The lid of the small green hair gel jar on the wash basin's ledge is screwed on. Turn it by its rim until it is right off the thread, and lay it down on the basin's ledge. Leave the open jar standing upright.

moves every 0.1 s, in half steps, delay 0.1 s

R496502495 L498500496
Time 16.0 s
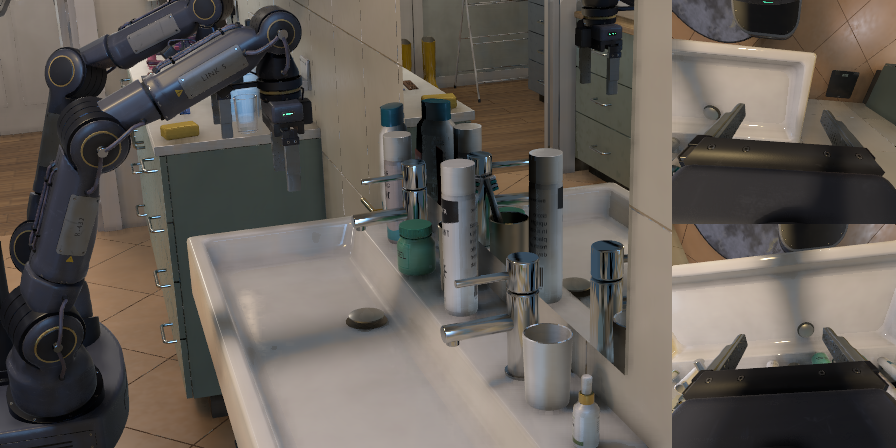C519 R474622673501600500477500597110e407597645 L440623764501600500477500597110e371594774

R500504497
hold
Re502488518 L500502497e476488520
Re499478516 Le472480522
Re498472513 Le471476524
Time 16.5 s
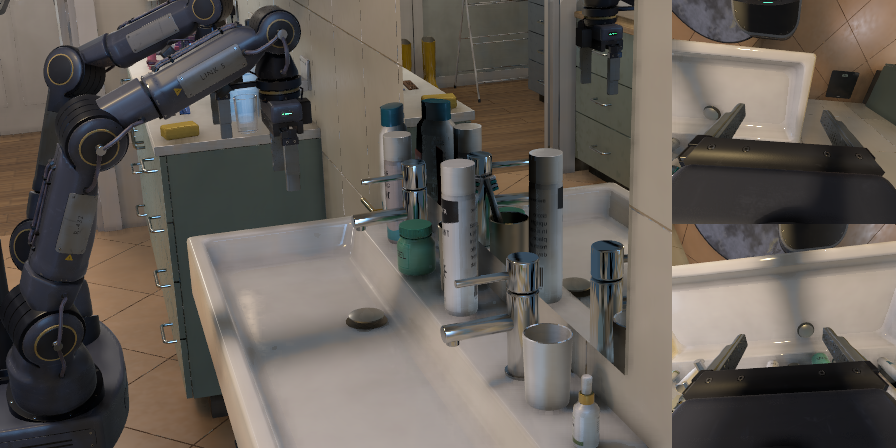C519 R474622673500600500477500597110e406595645 L440623764500600500477500597110e370592774

Re498472513 Le472476522
R501504496e496468512 Le471470521
Re496464512 Le471466521
Re498460510 L501502496e471464521
Re498458510 Le471462521
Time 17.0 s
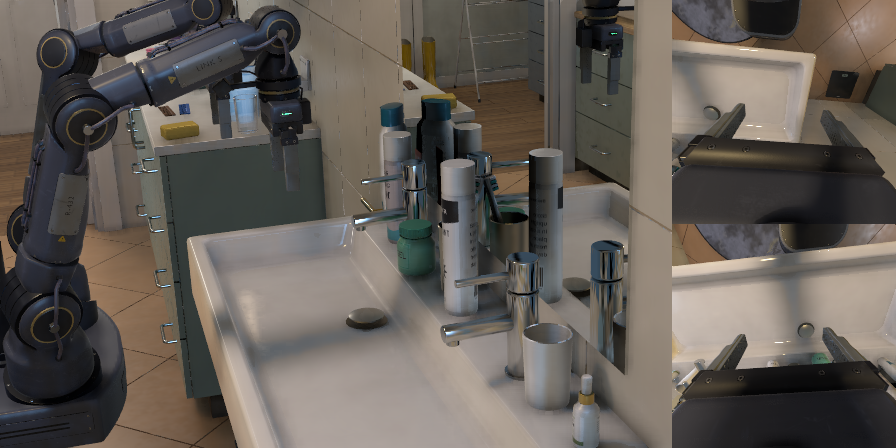C519 R474622673500600500477500597110e404586643 L440623764500600500477500597110e368584776

Re498456510 Le471458521
Re498456510 Le472458519
Re500458510 Le473460518
Re502458511 Le474460516
Re502458514 Le476460517
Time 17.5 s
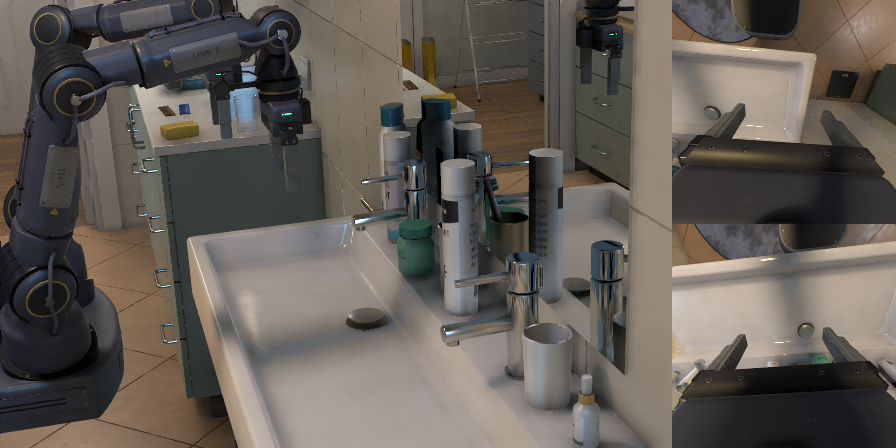C519 R474622673500600500477500597110e402574641 L440623764500600500477500597110e366573777

Re502456514 Le476460517
Re504458512 Le477460516
Re505458513 L500500497e478460514
Re505458513 Le480460515
Re507460515 Le480462515
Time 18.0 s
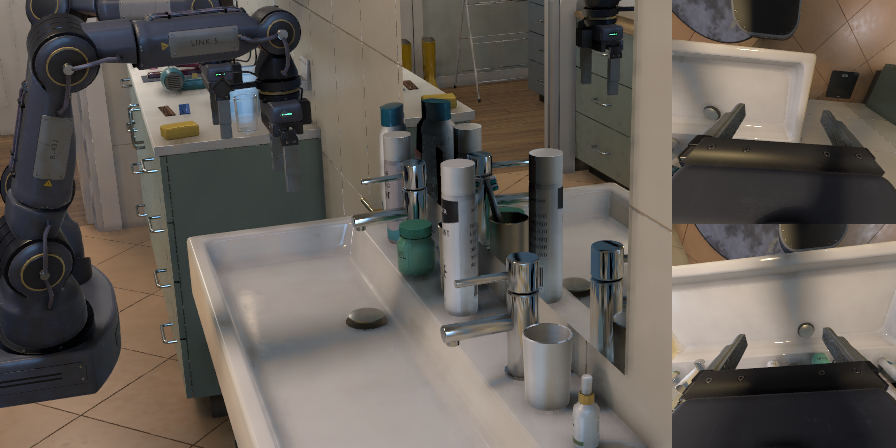C519 R474622673500600500477500597110e402563640 L440623764500600500477500597110e366562777

Re507466515 Le481468513
Re507474515 Le481476513
Re507480515 L501498496e481482513
R500500497e506484516 Le481486513
Re506488516
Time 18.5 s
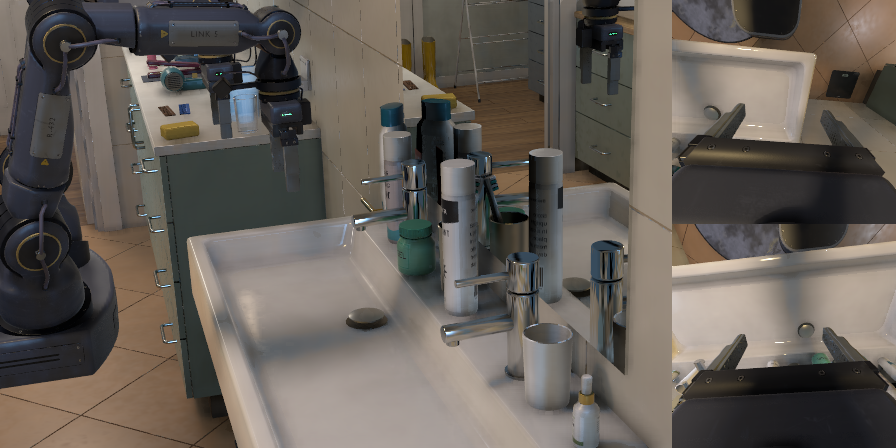C519 R474622673500600500477500597110e402558640 L440623764500600500477500597110e366556777

hold
hold
hold
R503502500500504500468 L510506490502498494476
R507504505500512500500 L522516476504498488500
R510506510500520500500 L540530460505496482500
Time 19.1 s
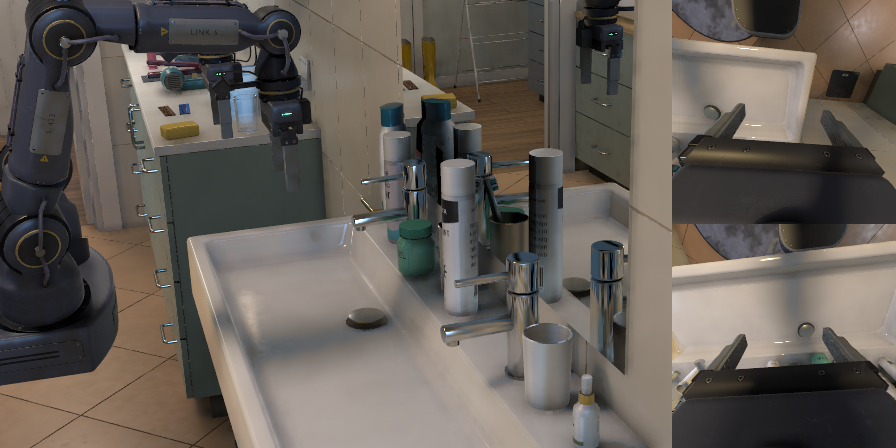C519 R474622674500600500478500598110e402556640 L441624763502600500476500597110e367555777

R514510515502528501500 L554540447508496474500
R517512517502534501500 L565544438508494467500
R518510520501536498500 L571548430508494464500
R517510521501536498500 L571550430511494464500
R517512521500538500500 L571550430512494462500
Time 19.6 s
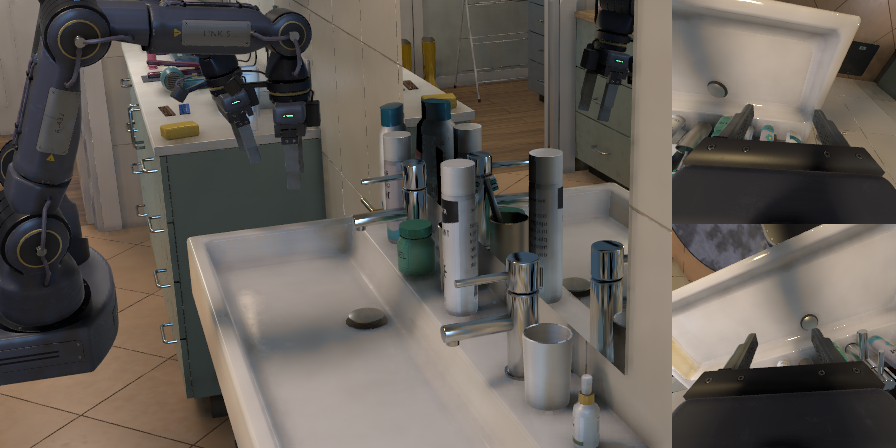C519 R478624678500600500505500600078e407557644 L455634750526596508472500596086e374555771

R520512521500538500500 L571548430511494464500
R518510520500536500500 L570548432511492464500
R518510520501536498500 L570546432511492464500
R518510520501538498500 L569544429512494465500
R520510521502538501500 L572546428514494463500
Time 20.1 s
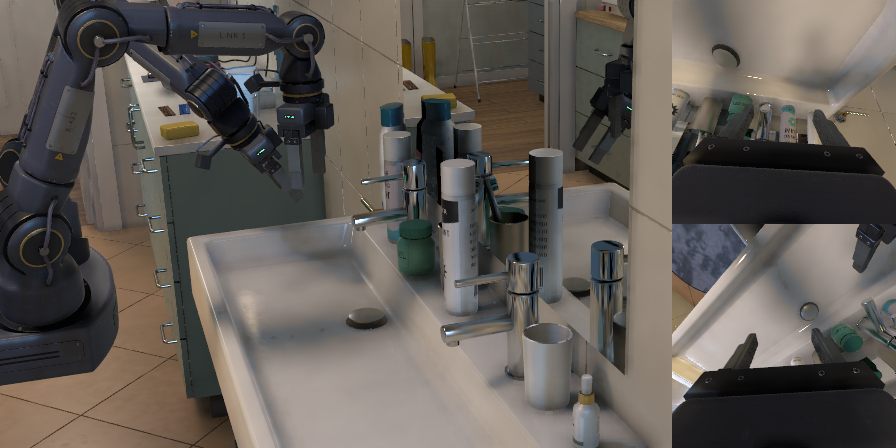C519 R484627685501600500542500591078e413559651 L476648730557580522465500594086e391560744

R520510521502538501500 L572546431514494463500
R518512520500536500500 L571544433514494463500
R517510521500536500500 L573542434515494461500
R517512521500538500500 L578540447516494463500
R518510520501536498500 L581536464515494464500
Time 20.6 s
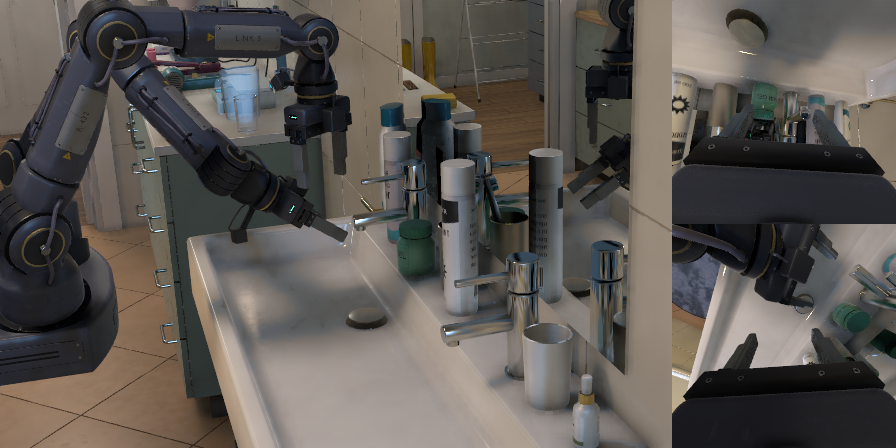C519 R488629691500600500569500573078e417561657 L492660715575557533460500591086e398575716

R517510521501534498500 L583534482515494464500e537584450
R515508518500530500500 L579530499516494467500
R511508512500524500500 L566522510513496475500
R505506506500516500500 L548514509507498483500
L525504503504500491500
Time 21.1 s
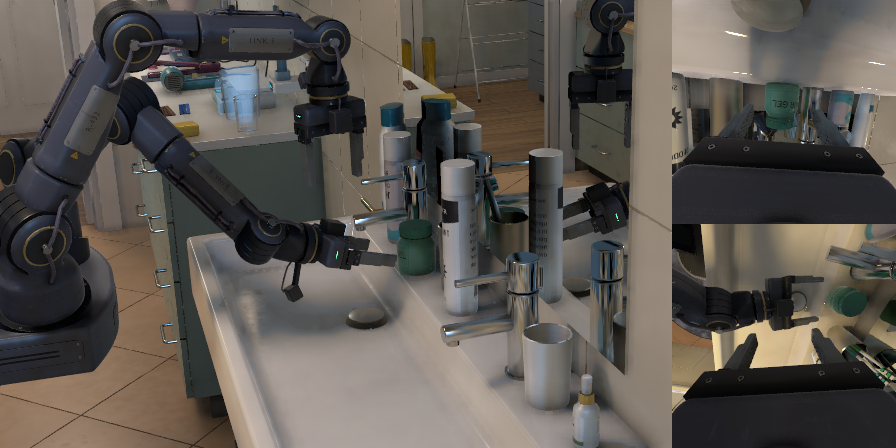C519 R493631697500600500587500549078e421564663 L512669712585530544454500589086e409601702

hold
L503500495
hold
hold
hold
R499504494 L503500495
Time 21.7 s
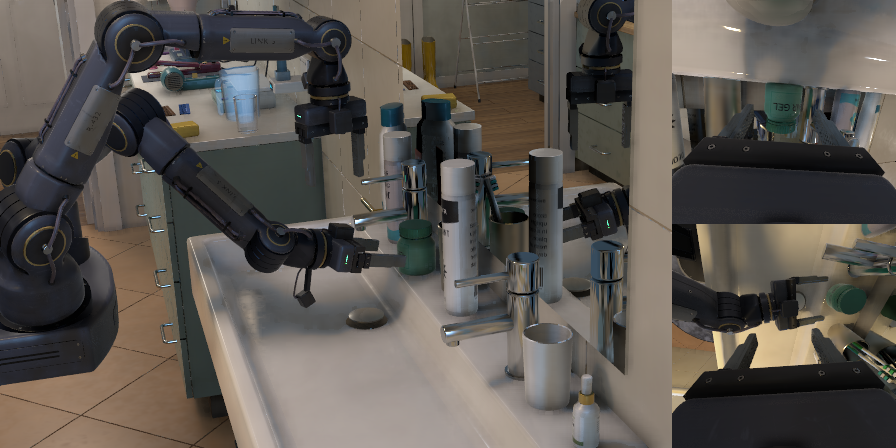C519 R493631697501600500588500547078e421564663 L515670713586526544454500589086e410605701

L505500493
R499504494
hold
hold
R500502497503524500500 L513502499
R500502497503550500500 L527506504
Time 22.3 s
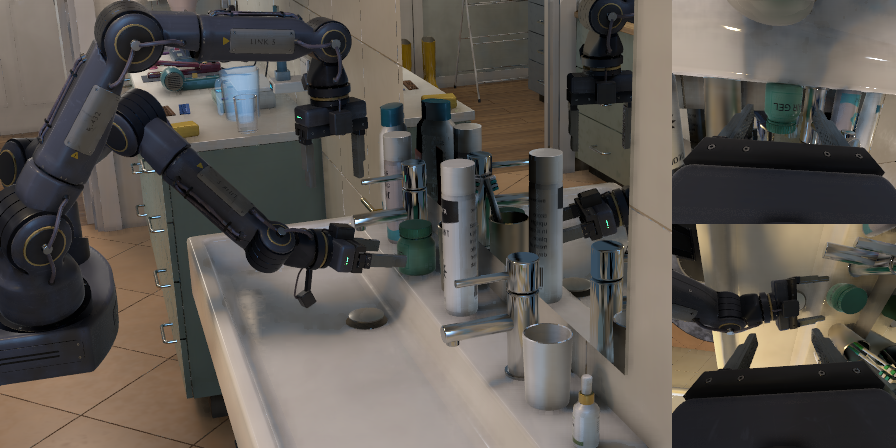C519 R493631697501600499588500547078e421564663 L515670713586526544454500589086e410605701

R500502497500572500500 L540508513
R500502497500590500500 L548510519501500498500
R498502496500598500500 L552510519
R499502494500596500500 L552510517
R498502496502578501500 L542508513
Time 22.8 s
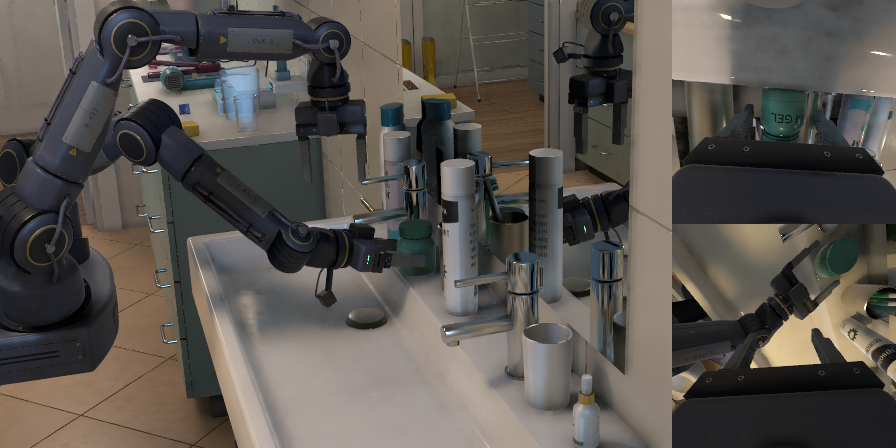C519 R493631697501600500598499479078e420563667 L525672718586526545454500589086e417611706

R500502497502552501500 L531506507
R499502494500526500500 L519502501
hold
hold
R500502497500500500500 L502500494500500500460
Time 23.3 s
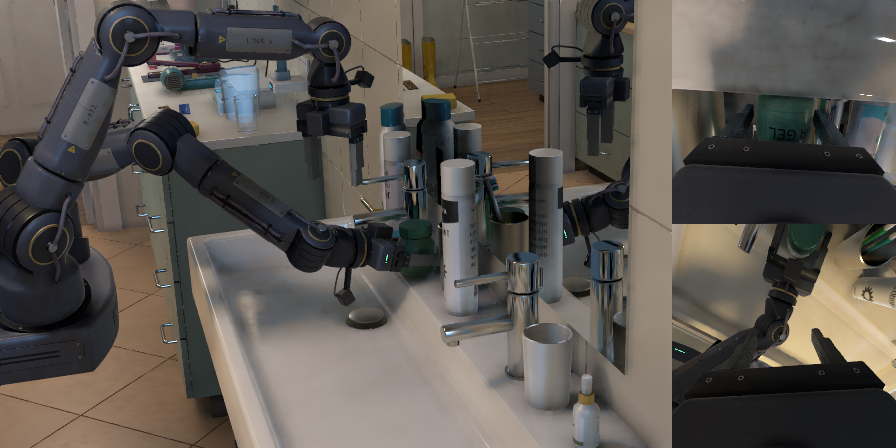C519 R493631697500600500580500440078e419563669 L531673721586526545454500589086e420616710

L505502493500500500460
L505502493501500498460
hold
L503500495500500500460
L503500495500500500490
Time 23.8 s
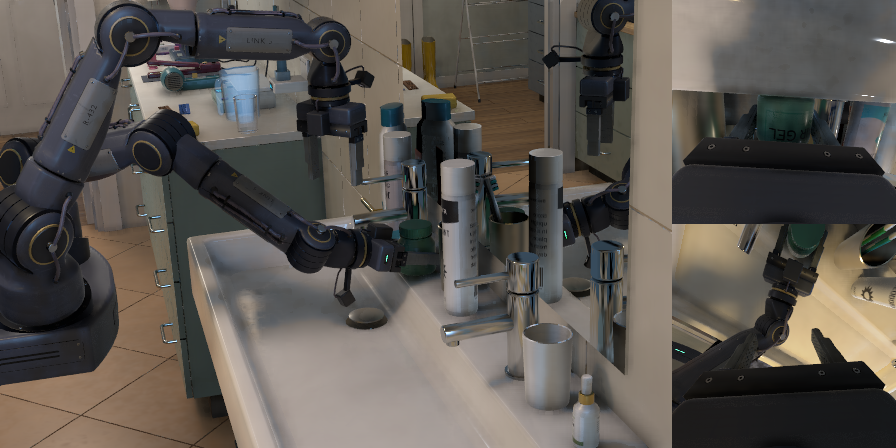C519 R493631697500600500580500440078e419563670 L531673721586525545454500589067e420616710

L503500495501500498490
L505500493501502498490
hold
L503500495500500500500
hold
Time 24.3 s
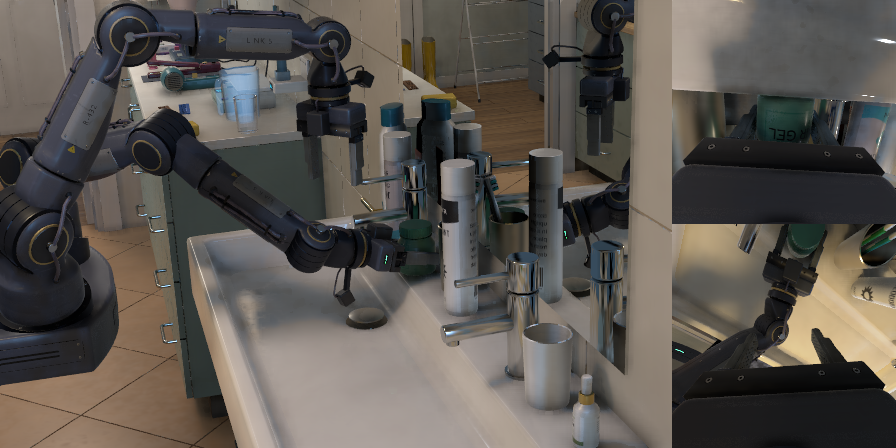C519 R493631697500600500580500440078e419563670 L531673721586525544454500589066e420616709

hold
hold
hold
Le506474523
Le512470532
L503496495e510468531
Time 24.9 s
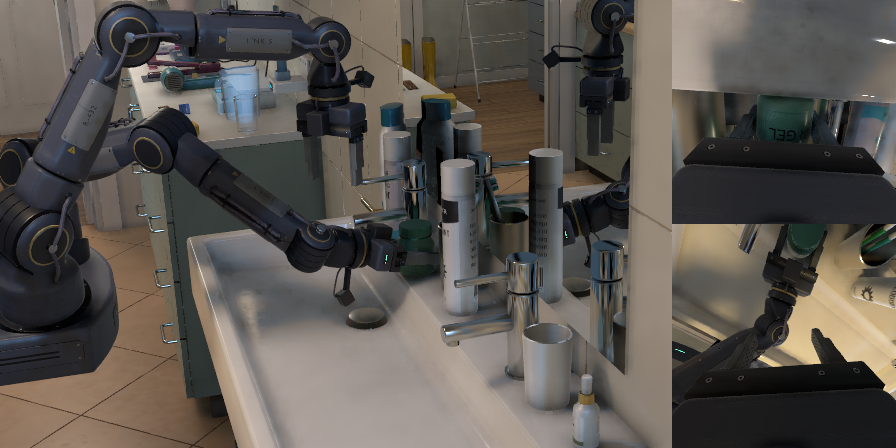C519 R493631697500600500580500440078e419564670 L531673721586526545454500589066e422615712

R500506500499500502500 L500482490e500460522
R503510502495500504500 L488474486e489448512
R505514506491500506500 L461476473
R509518511489500509500 L434486461
R511524515485500511500 L420494454
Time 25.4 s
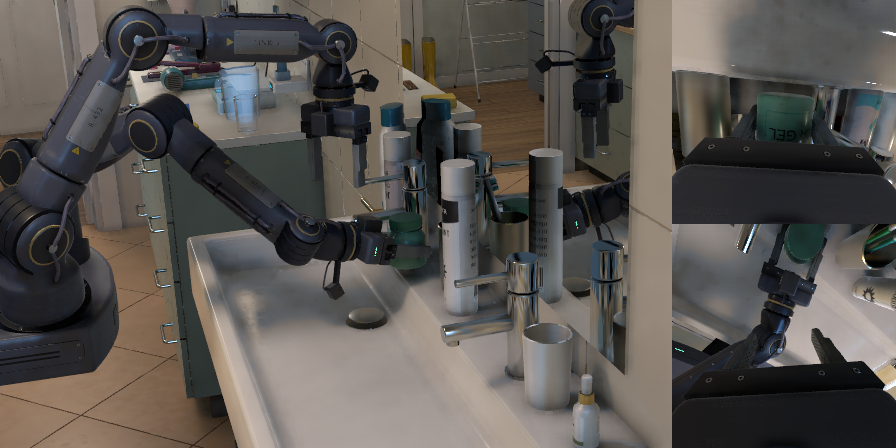C519 R494633698497600495580499440078e421566672 L525669718586526544454500589066e419609711

R515530518481500513500 L417498452
R513540519481500513500 L420502454e459446486
R513550516484500513500 L426502456e475448507
R507550507489500509500 L447500468e491456520
R503544502 L467502477e495466518
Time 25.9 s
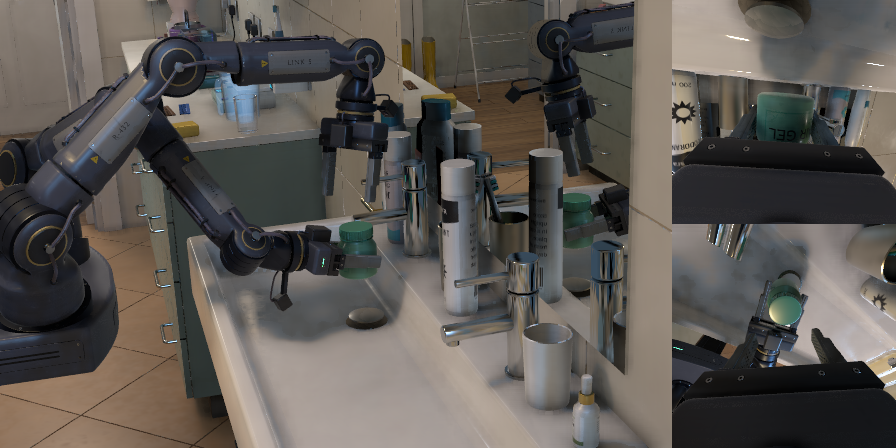C519 R498642704485597479580500440078e433580684 L504668707586526544454500589066e409599704

R501532498499500502500
R498522496 L497500493
hold
R497504498
hold
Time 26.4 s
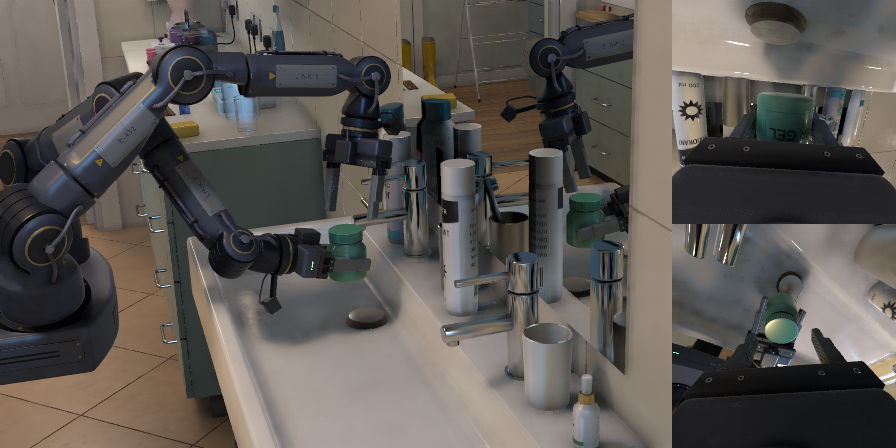C519 R498648704484596478580500440078e435584686 L501669705586526544454500589066e408597704

hold
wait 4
R493510493
R489520492
R488528489
R490532490e493504517
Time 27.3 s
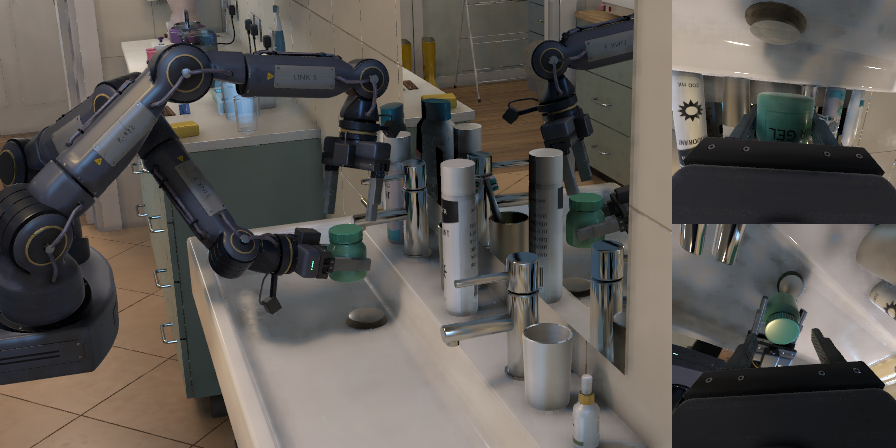C519 R497650704484596478580500440078e435583686 L501669705586526544454500589066e408597704

R490532490
R491526491
R495514494
hold
R498502496
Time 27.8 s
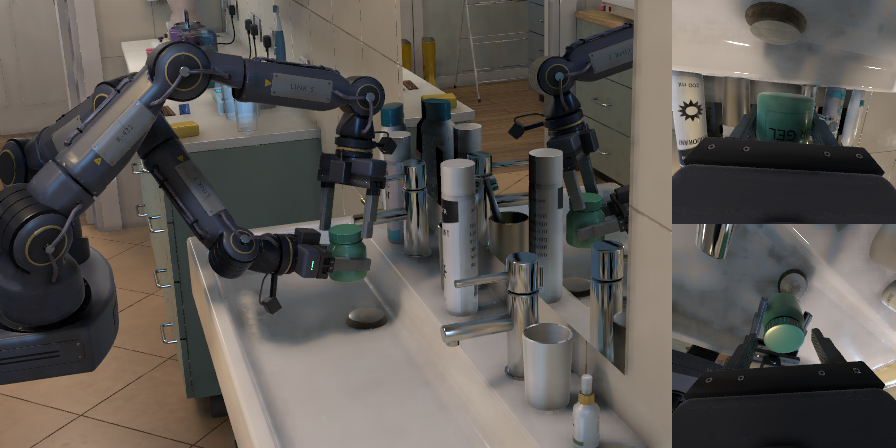C519 R496656702484596478580500440078e434582685 L501669705586526544454500589066e408597704

R498502496500500500460
R498502496500500500460
R498502496500500500460
hold
R498502496501500498460
R498502499501500498490
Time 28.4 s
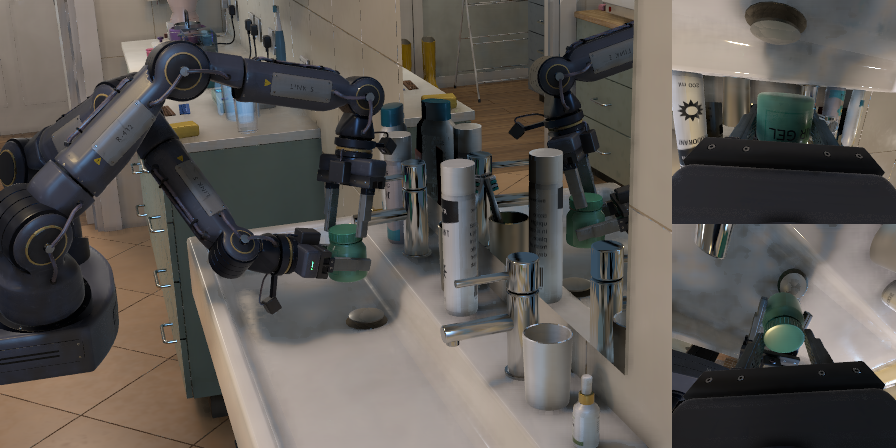C519 R495656702484596478580500440056e434581685 L501669705586526544454500589066e408597704

R500502497500500500490
R500502497500500500490
L502500494
hold
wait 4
R498502496500476500500
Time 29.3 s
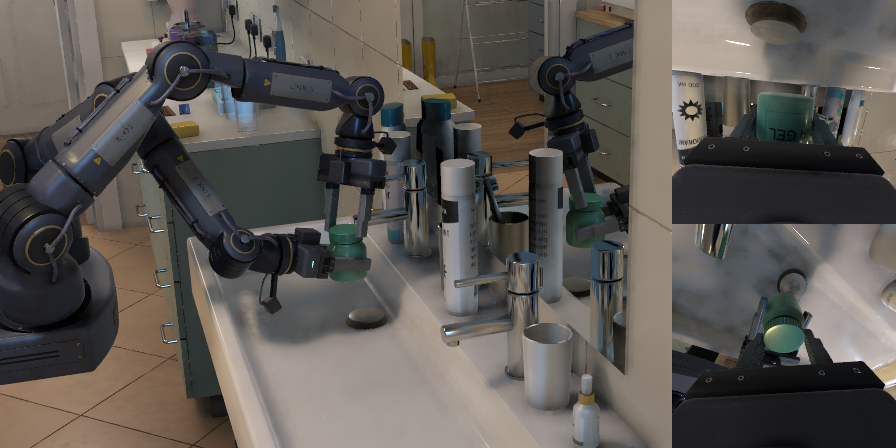C519 R495656702484596478580499440056e434581685 L501668705586526544454500589066e408597704

R500502497500446500500
R501500496500416500500
R501500496501394498500
R500500497500388500500
R500500497500388500500 L502500494502506501500
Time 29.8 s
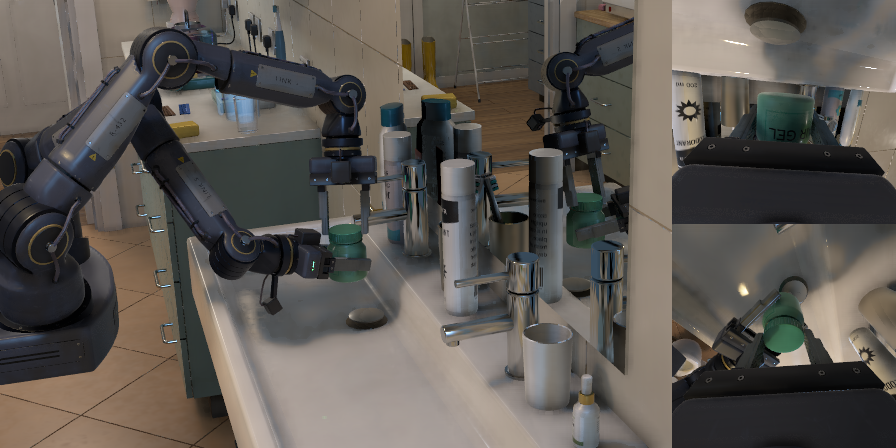C519 R496656702501596473600499501056e429576684 L501669705586525545453500588066e408598704

R500502497500390500500 L503500495
R500502497500394500500
R500502497499392502500
R500502497499392502500
R498502499500390500500
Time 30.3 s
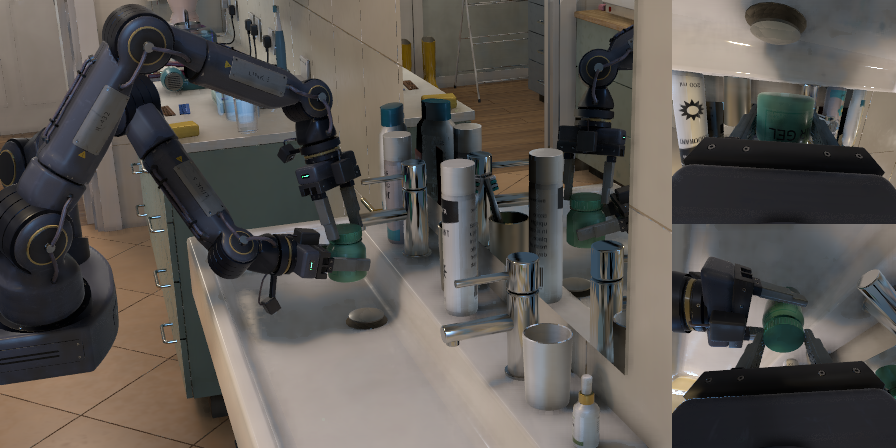C519 R496656703524596486551500586056e423566671 L501669705586525544455500589066e408597704

R498502499500392500500
R498502499497392500500 L503500495
R498502499497390500500
R498502499500390500500
R497502498500390500500
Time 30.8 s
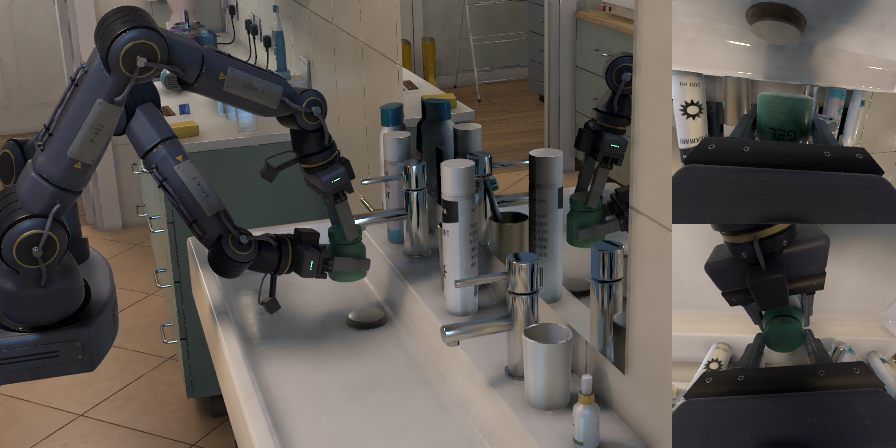C519 R496656703525596512455500589056e424566652 L501668705586525544455500589066e408597704

R497502498498390499500
R497502498498396499500
R497502498498416499500e536534498
R498500496500440500500
R498490496500470500500
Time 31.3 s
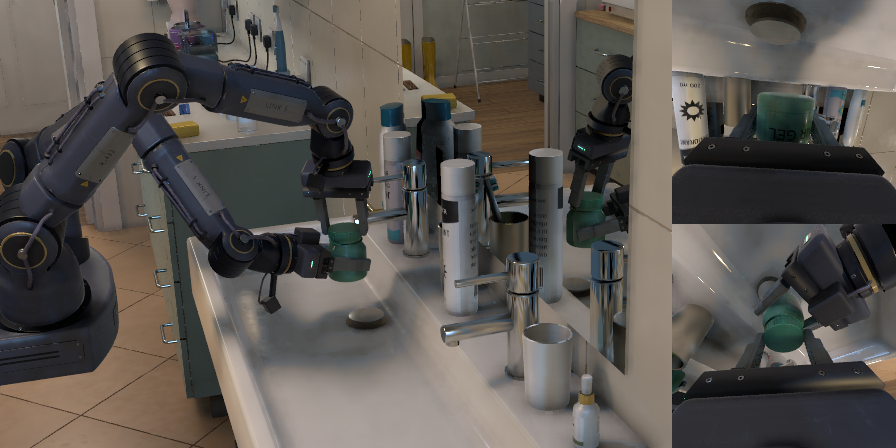C519 R496656703506596527402501520056e432574639 L501668705586526544455500589066e408597704

R498478496500490500500
R500472497 L502500497500498500500
R500474497
R500486497
R500496497
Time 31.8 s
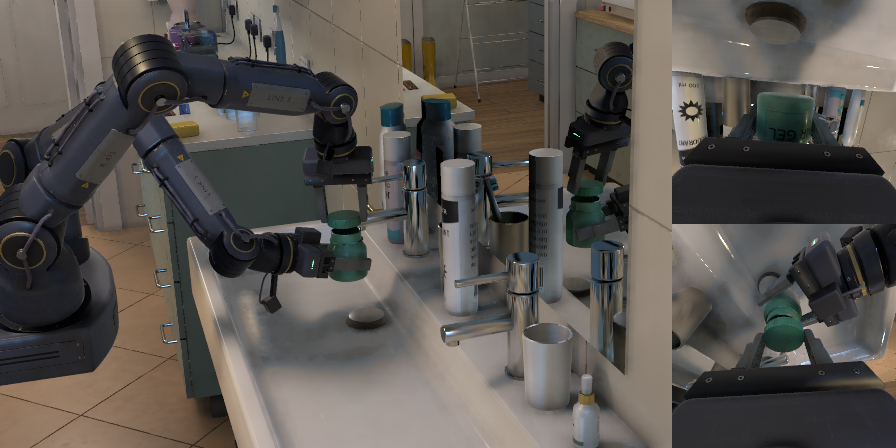C519 R496649703504596527401501512056e432575638 L501668705586526544454500589066e408597704

hold
hold
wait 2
R502504487500504500500
R506506475500510500500
R511508456500520500500
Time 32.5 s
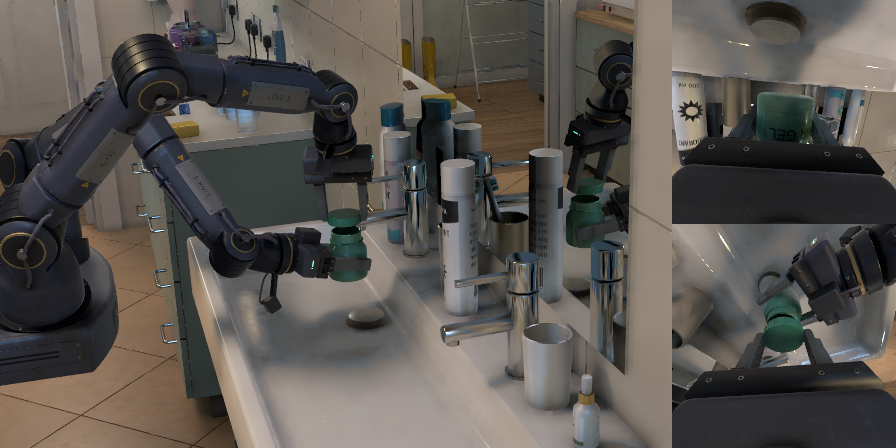C519 R496649702505596527401501514056e431574638 L501668705586526544454500589066e408597704

R516510443502528501500
R519512431502532501500
R520514426500536500500
R521514424500538500500
R521516424500538500500 L501500496
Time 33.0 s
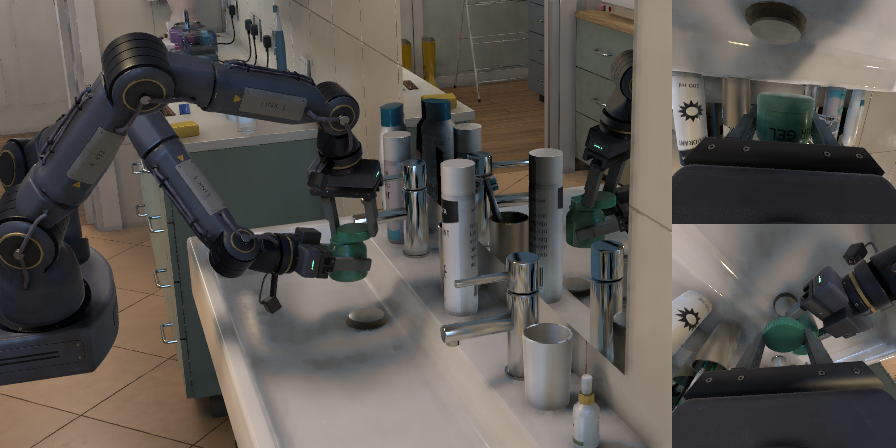C519 R501652686512596525409500541056e428573632 L501668705586526544454500589066e408597704

R522514423500536500500
R522514423500536500500
R522514423500538500500
R521514424500538500500
R521514424500536500500
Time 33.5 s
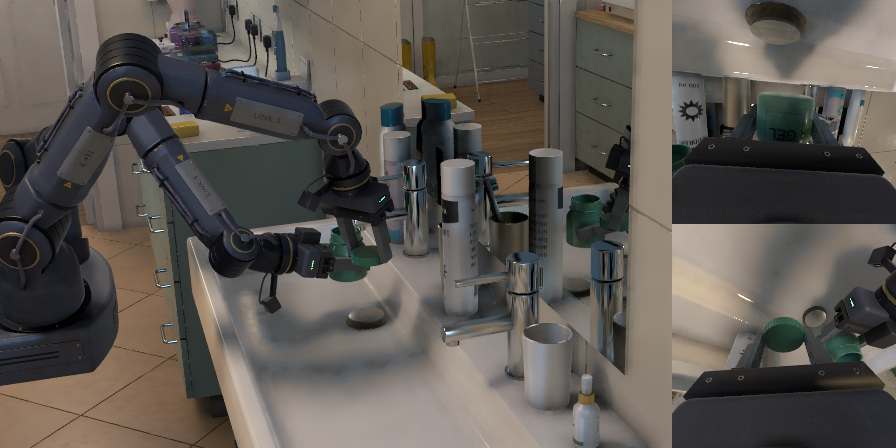C519 R506655668519596520426500567056e426573630 L501668705586526544454500589066e408597704

R524516424500536500500 L504502498
R531518431500536500500 L515502503
R537520436500538500500 L529502511
R549522444500538500500 L546500518
R562528453500536500500 L560500522500500497500
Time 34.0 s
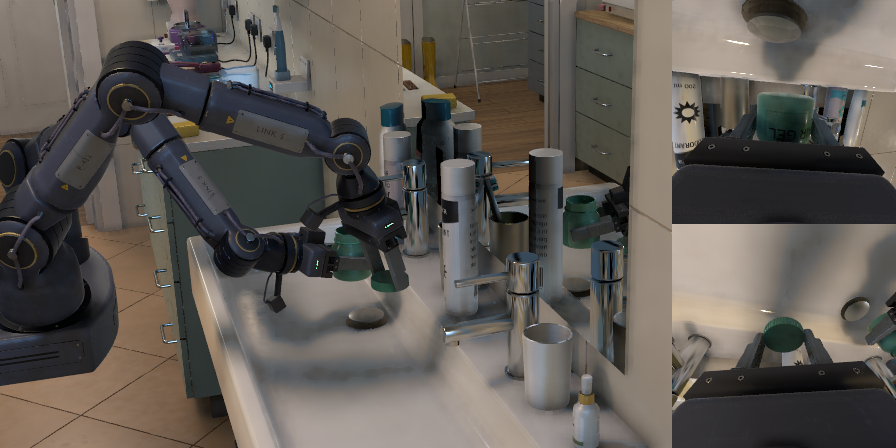C519 R514659650525596513454500589056e429576628 L504669707586526544454500589066e410598705

R578534469498534499500 L567500527
R593540482500534497500 L569502531
R600540497500530497500 L570500532
R597542504500526500500 L568502528
R577546505500520500500 L563508525
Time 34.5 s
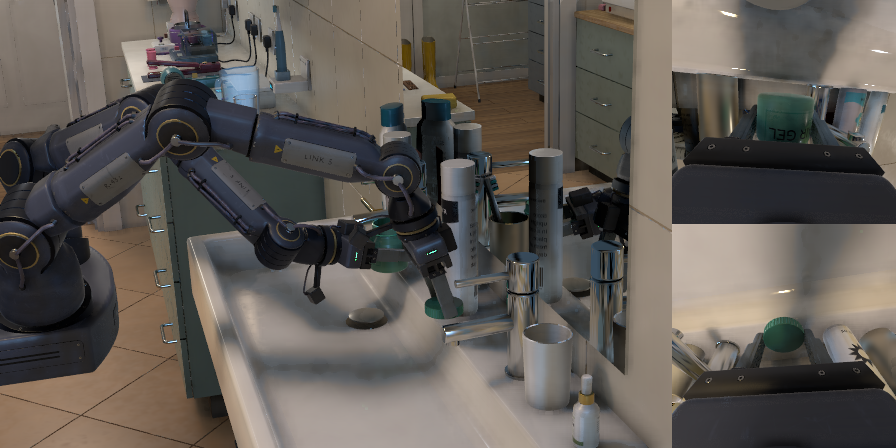C519 R535668643528596505484500599056e445593634 L521669716586525545454500589066e418605712

R552550502500512497500 L552514519
R526542498500506497500 L532516510
R509532497 L514520500
R504516498
L502506494
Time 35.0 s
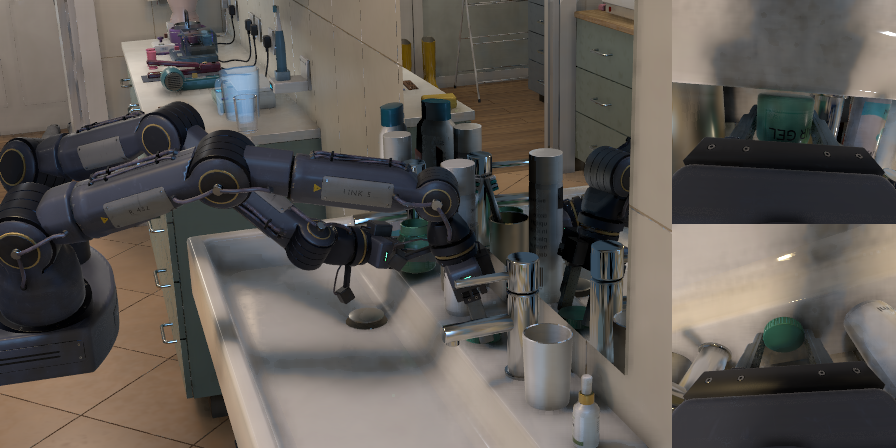C519 R547679643528596501495500600056e454611640 L531673721586525544454500589066e424614716

hold
hold
R501504498500500500522 L503500495500500500519
hold
hold
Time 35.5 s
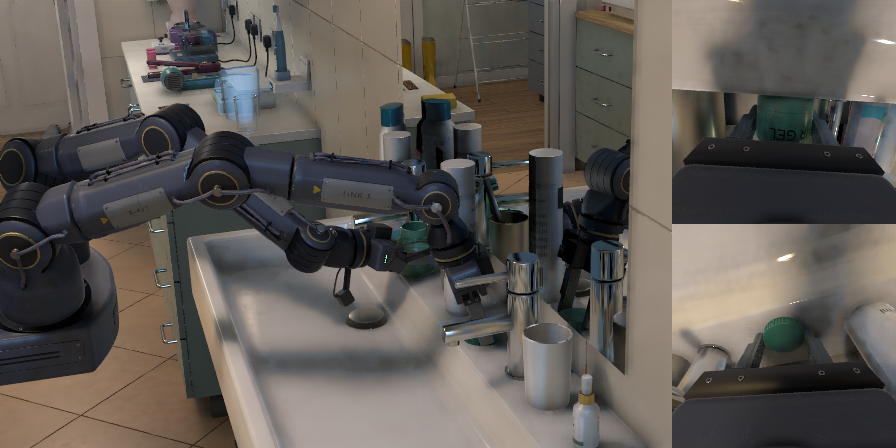C519 R547679643528596501495500600060e454612640 L531673721586526544454500589066e424614716

hold
hold
hold
R504500498 L502500494
R504490498 L492498490
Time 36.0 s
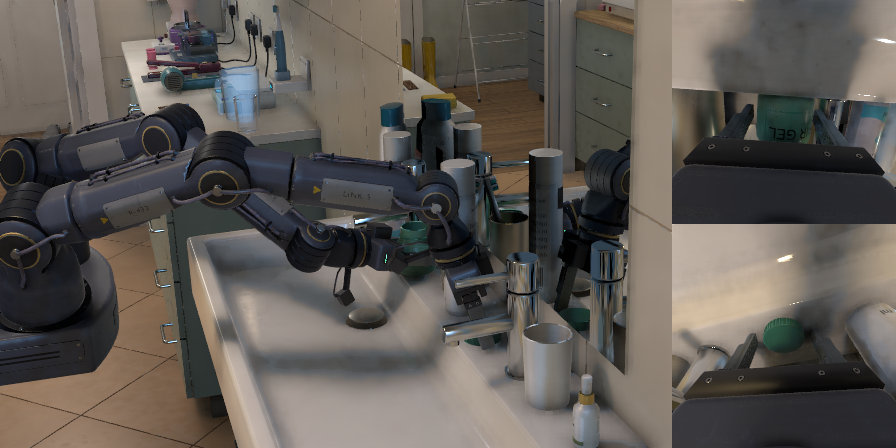C519 R547679643528596501495500600078e454612640 L531673721586526544454500589085e424614716

R500478497 L478494482
R493458495 L458486473
R483444493 L444482465
R460440487 L436480463
R439446482 L438482464
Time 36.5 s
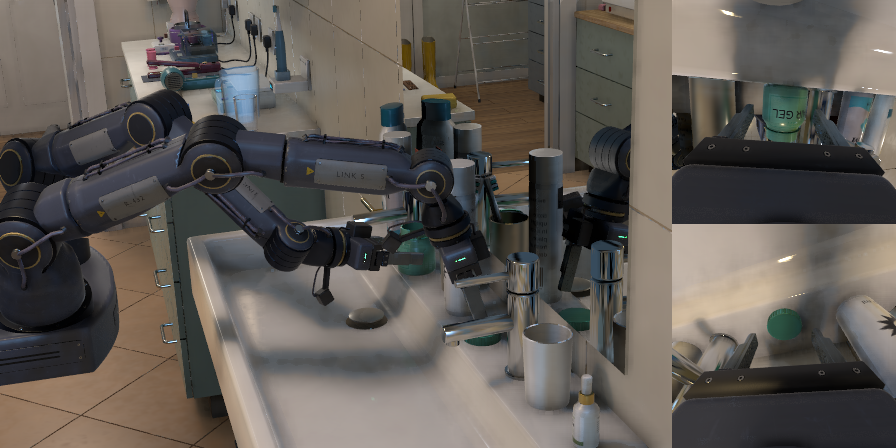C519 R544669643529596501495501600078e452605639 L521670716586525544454500589085e419607712

R435454481 L450486470
R443464484 L470492479
R459478489 L489498488
R474488492
R486494495
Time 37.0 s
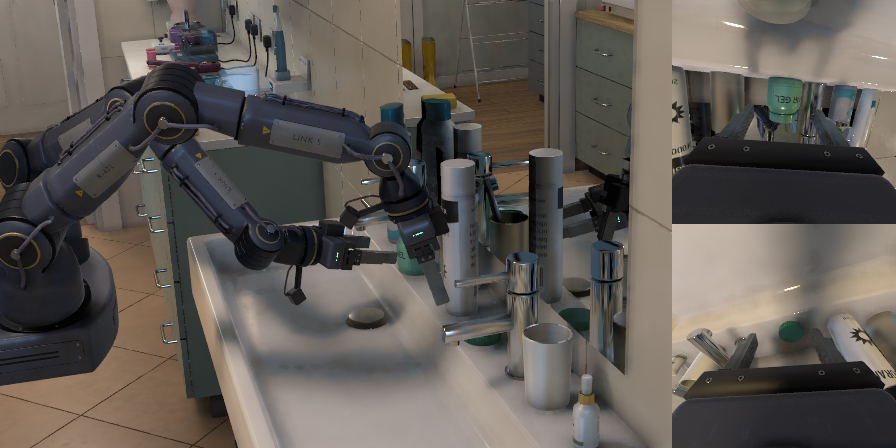C519 R530659639529596501495501600078e439585634 L511667711586525544454500589085e413600708

R495498497 L502500497
hold
hold
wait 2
R504502498
hold
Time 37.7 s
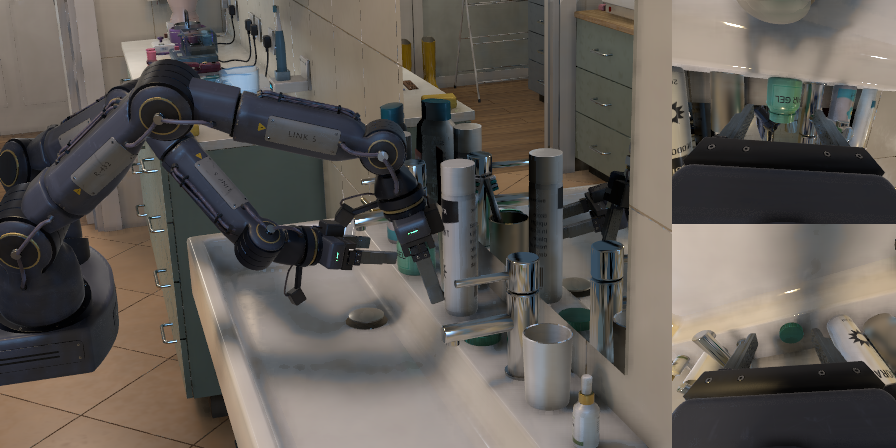C519 R529658639528596501495500600078e438583633 L511667711586526544454500589085e413600708

hold
R501502498
hold
hold
hold
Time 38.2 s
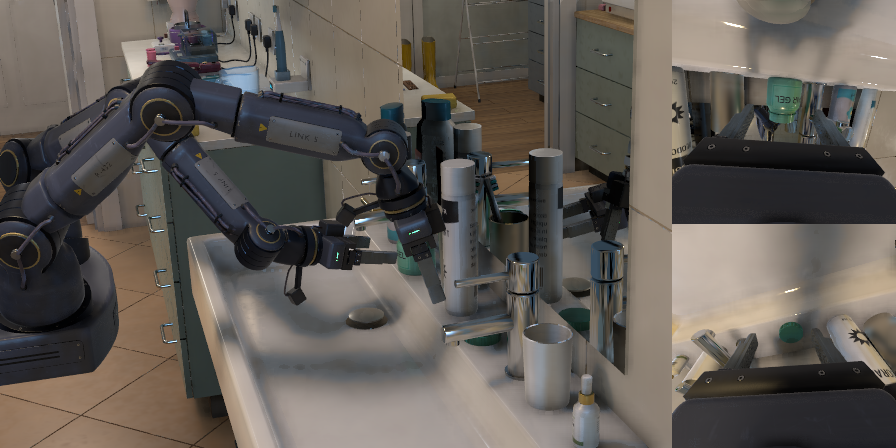C519 R529658639528596501495500600078e438583633 L511667711586526544454500589085e413600708

hold
hold
hold
hold
hold
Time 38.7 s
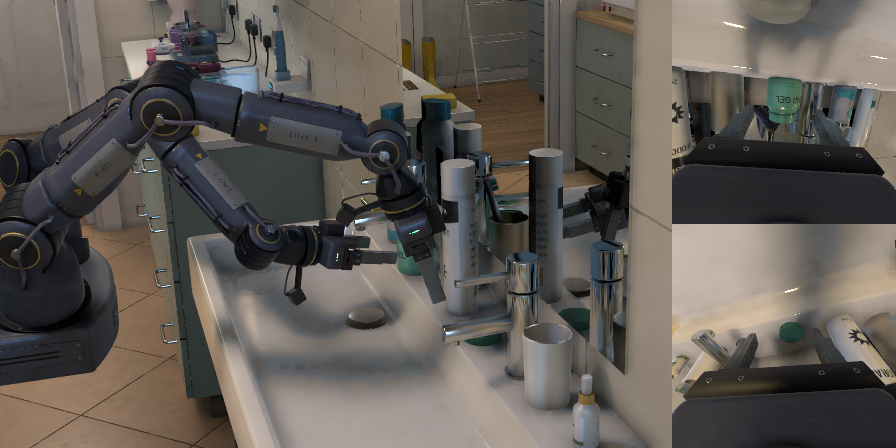C519 R529658639528596501495500600078e438583633 L511667711586526544454500589085e413600708

done
